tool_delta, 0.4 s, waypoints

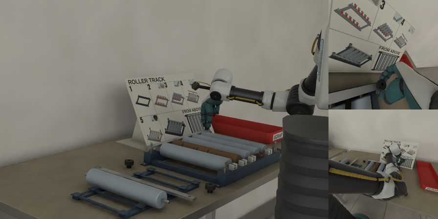R 197 440 1980, 0 100 0, -22 0 97, 23, tips 17 27 124, 23 65 125, 7 65 125, -10 43 56, -22 42 51. Base. Camera 532, 1 19 98, 100 -5 0

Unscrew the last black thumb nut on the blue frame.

R499500498500500462485t501537483i497480492m498481491r500500500l500500500 B500500500
